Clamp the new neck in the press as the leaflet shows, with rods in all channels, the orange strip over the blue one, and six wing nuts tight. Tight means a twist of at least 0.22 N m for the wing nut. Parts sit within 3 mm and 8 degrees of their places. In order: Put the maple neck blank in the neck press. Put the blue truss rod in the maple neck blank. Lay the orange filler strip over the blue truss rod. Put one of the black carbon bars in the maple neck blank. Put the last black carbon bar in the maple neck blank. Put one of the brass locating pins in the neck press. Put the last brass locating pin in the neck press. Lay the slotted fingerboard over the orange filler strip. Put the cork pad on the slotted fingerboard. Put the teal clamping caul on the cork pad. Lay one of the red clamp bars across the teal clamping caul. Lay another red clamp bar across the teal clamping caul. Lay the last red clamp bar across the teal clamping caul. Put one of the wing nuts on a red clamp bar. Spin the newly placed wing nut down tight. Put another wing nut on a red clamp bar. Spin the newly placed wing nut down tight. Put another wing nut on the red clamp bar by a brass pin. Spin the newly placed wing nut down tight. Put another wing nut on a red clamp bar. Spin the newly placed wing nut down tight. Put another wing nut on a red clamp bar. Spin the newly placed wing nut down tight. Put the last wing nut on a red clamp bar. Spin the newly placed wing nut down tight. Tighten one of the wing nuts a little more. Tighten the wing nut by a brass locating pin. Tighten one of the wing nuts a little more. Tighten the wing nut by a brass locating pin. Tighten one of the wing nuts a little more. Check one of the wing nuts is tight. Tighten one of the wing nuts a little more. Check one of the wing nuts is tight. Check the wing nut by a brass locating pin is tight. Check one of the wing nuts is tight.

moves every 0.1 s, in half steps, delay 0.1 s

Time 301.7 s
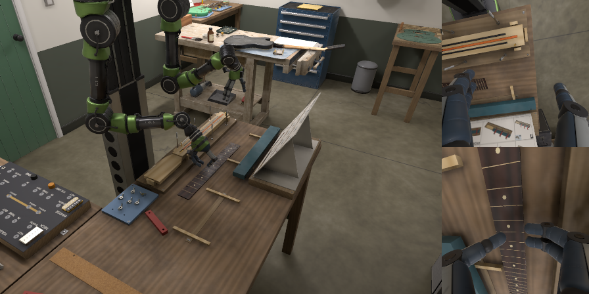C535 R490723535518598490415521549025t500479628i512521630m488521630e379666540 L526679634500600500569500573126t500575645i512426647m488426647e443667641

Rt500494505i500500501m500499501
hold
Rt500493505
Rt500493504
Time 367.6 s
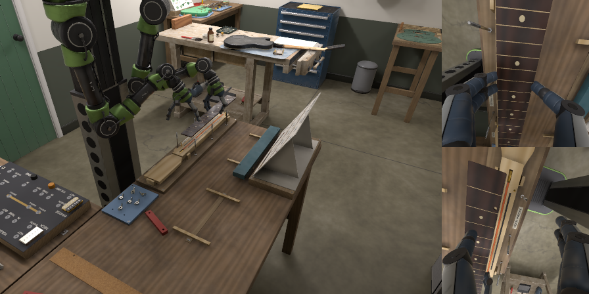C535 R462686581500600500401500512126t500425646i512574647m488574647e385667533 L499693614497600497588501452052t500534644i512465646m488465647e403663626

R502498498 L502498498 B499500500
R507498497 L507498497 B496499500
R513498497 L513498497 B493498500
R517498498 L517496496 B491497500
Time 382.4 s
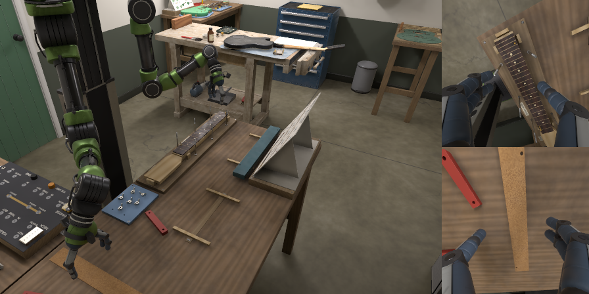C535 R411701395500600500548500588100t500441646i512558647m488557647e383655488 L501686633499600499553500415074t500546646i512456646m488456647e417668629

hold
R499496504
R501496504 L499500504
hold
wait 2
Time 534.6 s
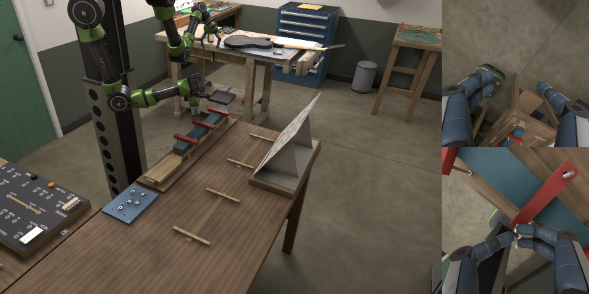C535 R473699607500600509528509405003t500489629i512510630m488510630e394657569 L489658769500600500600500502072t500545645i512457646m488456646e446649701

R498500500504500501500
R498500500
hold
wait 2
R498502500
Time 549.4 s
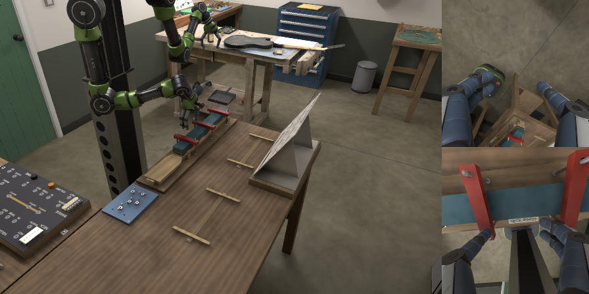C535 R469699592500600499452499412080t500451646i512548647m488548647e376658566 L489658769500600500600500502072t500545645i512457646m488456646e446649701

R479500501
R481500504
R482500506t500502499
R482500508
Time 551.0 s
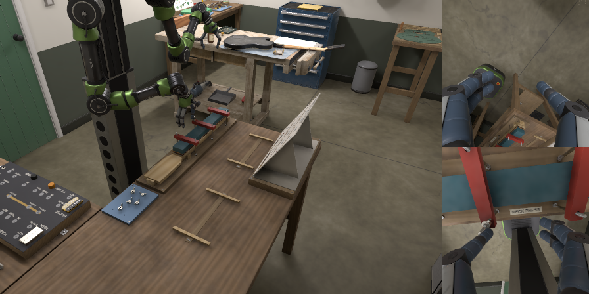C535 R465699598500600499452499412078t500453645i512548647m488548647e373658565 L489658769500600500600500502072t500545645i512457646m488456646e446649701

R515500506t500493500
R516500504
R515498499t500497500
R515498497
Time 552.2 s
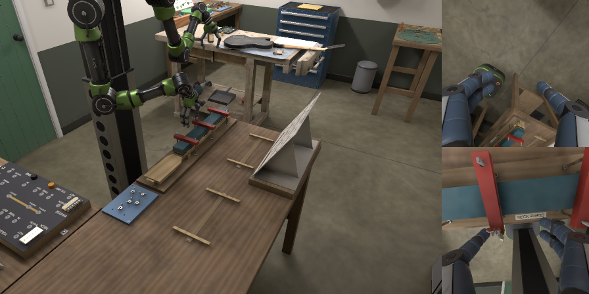C535 R470699599500600499452499412083t500448645i512548647m488548647e378658566 L489658769500600500600500502072t500545645i512457646m488456646e446649701

hold
R498498498
Rt500504501
R499498496
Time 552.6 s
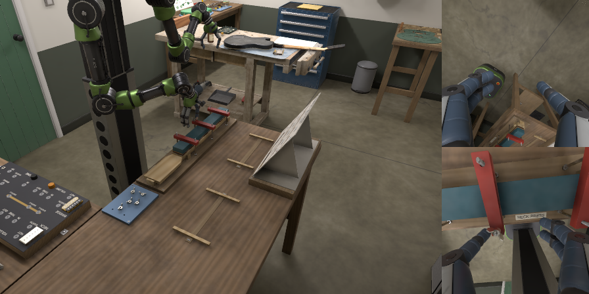C535 R470699599500600499452499412082t500449645i512548647m488548647e378658566 L489658769500600500600500502072t500545645i512457646m488456646e446649701

R502500492
R505500489t500504500
R506500485t500504500
R504500484
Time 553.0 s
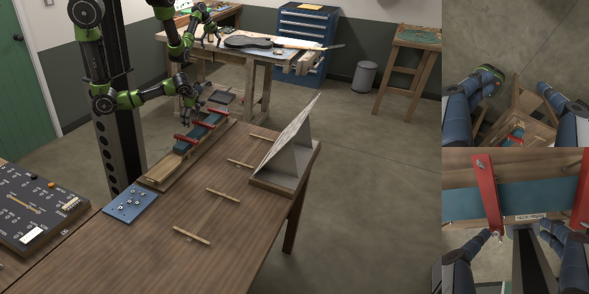C535 R470699598500600499452499412081t500450646i512548647m488548647e379658567 L489658769500600500600500502072t500545645i512457646m488456646e446649701

R502500482
R500500484
R496500483
R492500482
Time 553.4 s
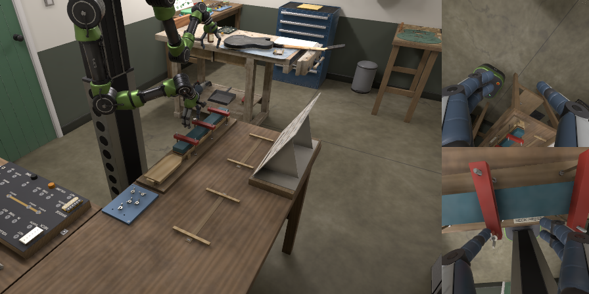C535 R471699596500600499452499412080t500451646i512548647m488548647e379658567 L489658769500600500600500502072t500545645i512457646m488456646e446649701

R489500483
R487500485
R486500489t500504499
R484500490
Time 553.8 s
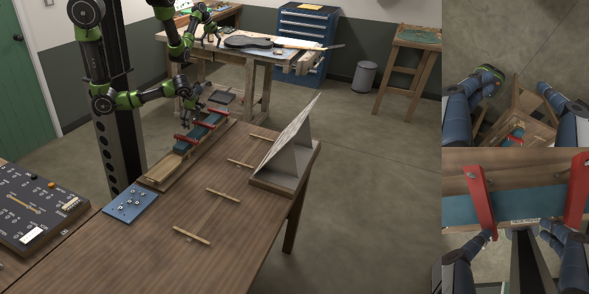C535 R471699593500600499452499412080t500451646i512548647m488548647e378658566 L489658769500600500600500502072t500545645i512457646m488456646e446649701

R483500492
R481500494
R480498497t500502500
R482498500
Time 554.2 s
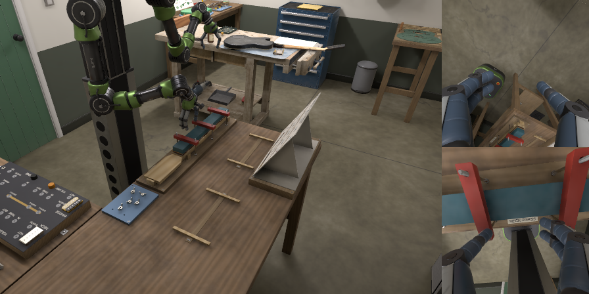C535 R469699592500600499452499412078t500453645i512548647m488548647e376658566 L489658769500600500600500502072t500545645i512457646m488456646e446649701

R483498504t500501501
R484500507
R484500509t500500501
R485500511
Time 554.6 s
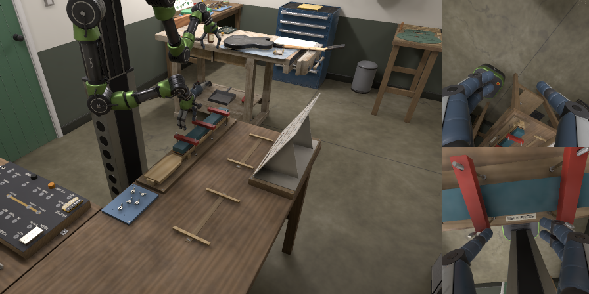C535 R466699592500600499452499413078t500453645i512548647m488548647e373658566 L489658769500600500600500502072t500545645i512457646m488456646e446649701

R485500513t500499500
R489500514t500498500
R493502515t500497500
R496502516t500496500
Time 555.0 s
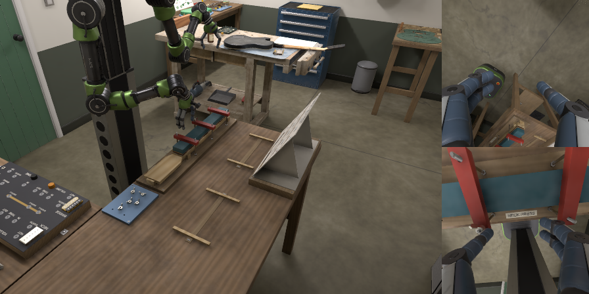C535 R465699594500600499451499413077t500454646i512548647m488548647e372658565 L489658769500600500600500502072t500545645i512457646m488456646e446649701

R498500516
R498500500500500500500t500494500
R497500495
Rt500492499
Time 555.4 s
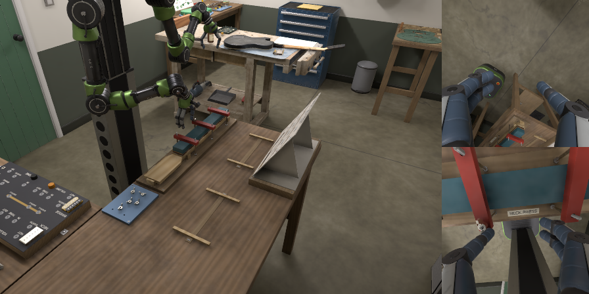C535 R464700596500600499451499413075t500455646i512548647m488548647e372658565 L489658769500600500600500502072t500545645i512457646m488456646e446649701

Rt500493499
Rt500493499
hold
R500498502t500493499
R499498506500498500500
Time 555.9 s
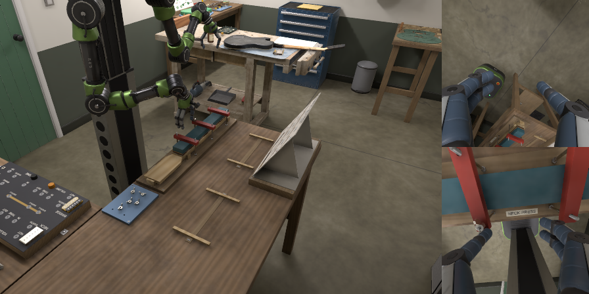C535 R464700595500600499452499413079t500452645i512548647m488548647e372658565 L489658769500600500600500502072t500545645i512457646m488456646e446649701

R500496510
R499494514
R500494516t500494500
R502496517
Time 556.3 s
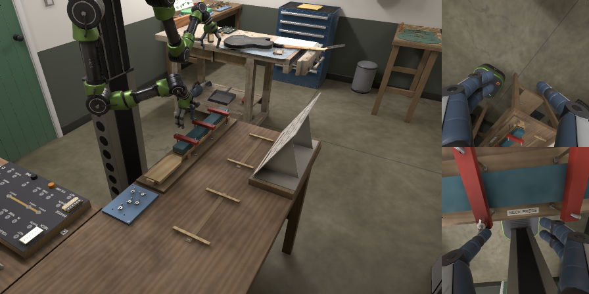C535 R464699596499600499452499412080t500451645i512548647m488548647e372658565 L489658769500600500600500502072t500545645i512457646m488456646e446649701

R507496516
R509496514t500496500
R511496513
R510498510t500498500
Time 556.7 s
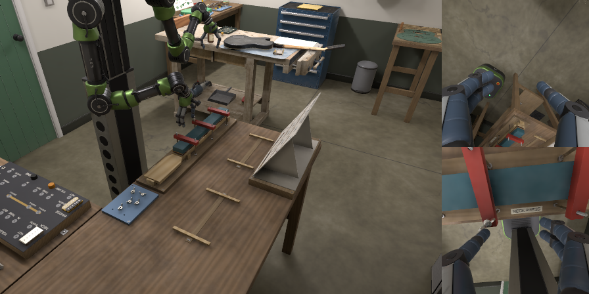C535 R465699599499600499452499412083t500448645i512548647m488548647e373658565 L489658769500600500600500502072t500545645i512457646m488456646e446649701

R513498507t500499500
R513498505
R514498501t500501500
R513500499
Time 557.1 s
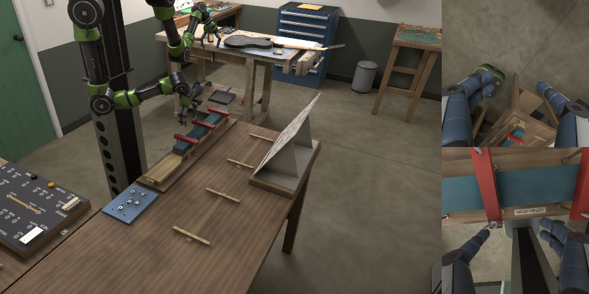C535 R467699600499600499453499412083t500448646i512548647m488548647e376658566 L489658769500600500600500502072t500545645i512457646m488456646e446649701

R513500497
R512500494t500501500
R512498492t500501500
R510498490t500501500
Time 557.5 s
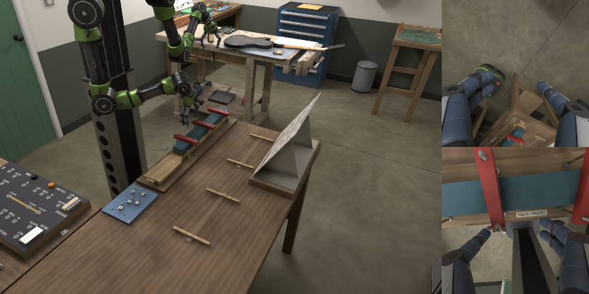C535 R469699600499600499453499412082t500449646i512548647m488548647e378658566 L489658769500600500600500502072t500545645i512457646m488456646e446649701

R509500488t500502500
R507500485
R506500483
R504498482t500502500
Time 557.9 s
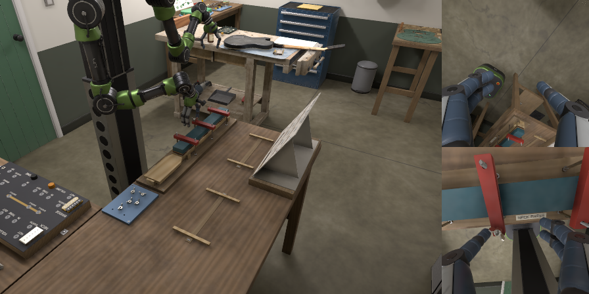C535 R471699598499600499453499412081t500450645i512548647m488548647e379658567 L489658769500600500600500502072t500545645i512457646m488456646e446649701

R502498484
R498500483t500503500
R496500483
R494500482
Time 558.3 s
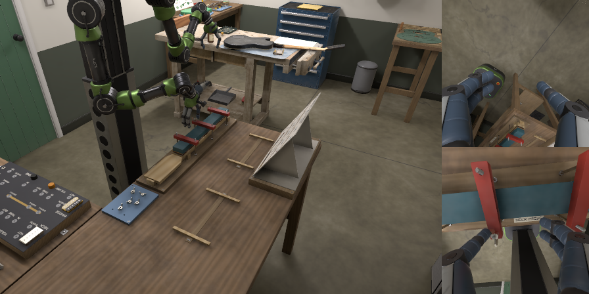C535 R471699596500600499453499412082t500449645i512548647m488548647e379658567 L489658769500600500600500502072t500545645i512457646m488456646e446649701

R491500484t500504500
R487500487
R484500488
R484500488t500505500
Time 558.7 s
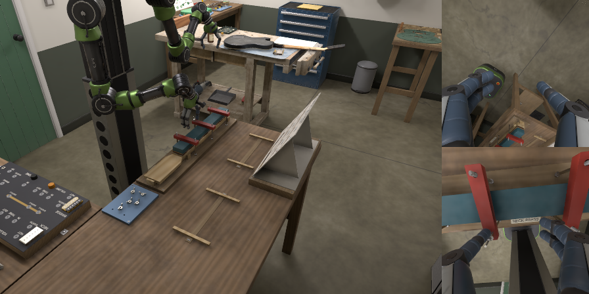C535 R470699594500600499452499412081t500449645i512548647m488548647e378658566 L489658769500600500600500502072t500545645i512457646m488456646e446649701

R483500492
R481500494
R480500497t500505500
R480502499
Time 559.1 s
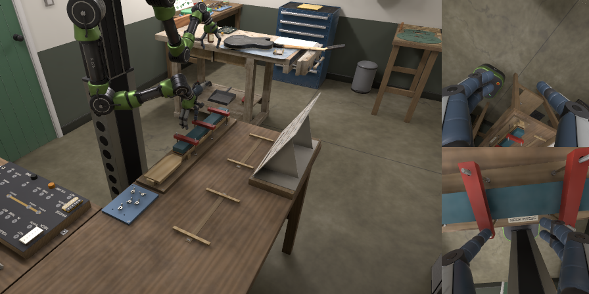C535 R469699593500600499452499412080t500451645i512548647m488548647e376658566 L489658769500600500600500502072t500545645i512457646m488456646e446649701

R479502503
R480502506
R481500510
R483500512t500500501
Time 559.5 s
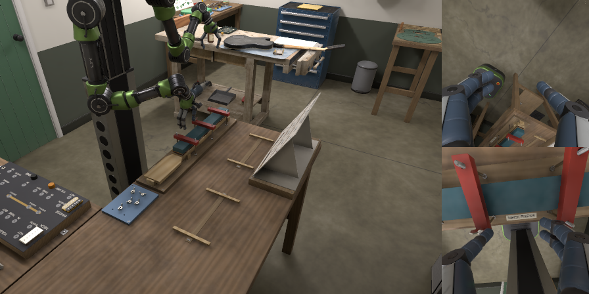C535 R466699593500600499452499412077t500454645i512548647m488548647e374658566 L489658769500600500600500502072t500545645i512457646m488456646e446649701

R485498513
R486498515t500497500
R490498516t500496500
R492500517t500495500
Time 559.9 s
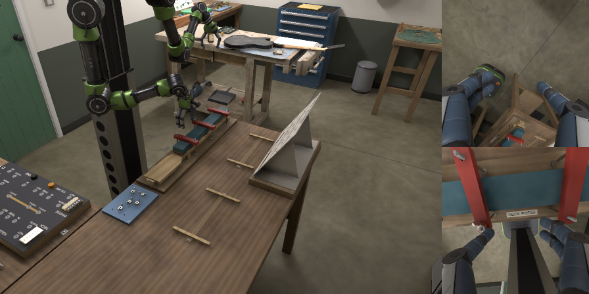C535 R464699595500600499452499412075t500456646i512548647m488548647e372658565 L489658769500600500600500502072t500545645i512457646m488456646e446649701

R496500516t500494500
R498500516
R502500517t500493499
R505500515t500493499
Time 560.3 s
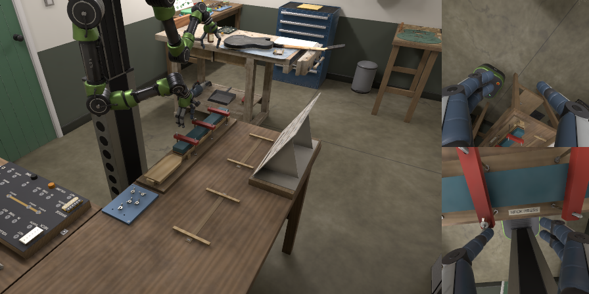C535 R464699597500600499452499412076t500455646i512548647m488548647e372658565 L489658769500600500600500502072t500545645i512457646m488456646e446649701

R505500513t500492499
R505500513t500490499
R507498514t500489499
R511498513t500487499
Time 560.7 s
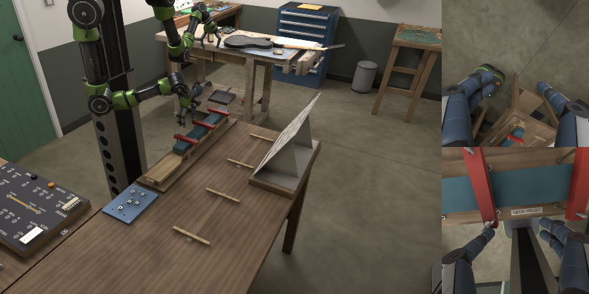C535 R465699598500600499452499412074t500457645i512548647m488548647e374658566 L489658768500600500600500502072t500545645i512457646m488456646e446649701

R496500499500500500500t500486499
Rt500484499
R493500494t500490499
hold
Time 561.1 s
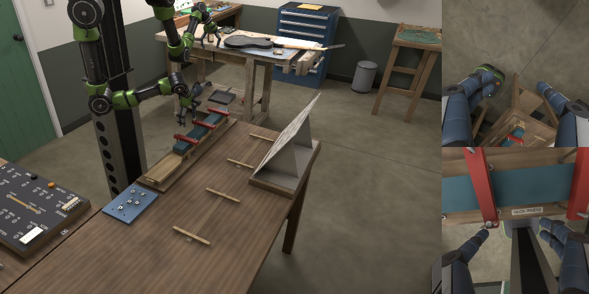C535 R465699599499600499452498412086t500445645i512548647m488548647e374658566 L489658769500600500600500502072t500545645i512457646m488456646e446649701

Rt500498500
Rt500500501
Rt500502501
Rt500504501
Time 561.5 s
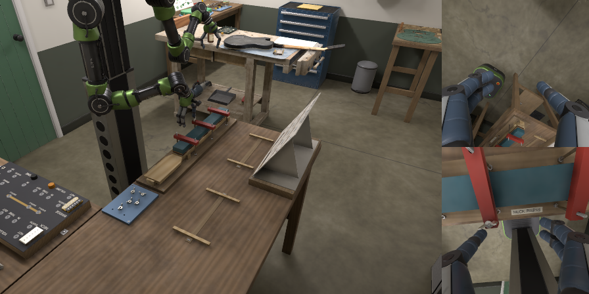C535 R465699598499600499452499412088t500443645i512548647m488548647e374658566 L489658769500600500600500502072t500545645i512457646m488456646e446649701

Rt500505500
R498502498t500506500
R499502494t500505500
R500502492t500504500
